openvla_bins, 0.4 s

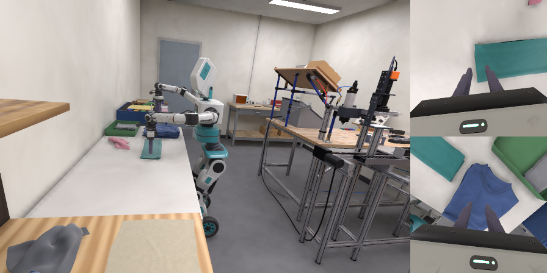R -463 -233 2022, -9 95 29, -64 -28 72, 40. L -394 102 1494, -11 90 42, -22 -43 87, 40. Base. Camera 1455, 9 -95 -29

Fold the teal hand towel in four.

128 128 128 128 128 128 80 126 148 141 127 136 132 79 128 128 128
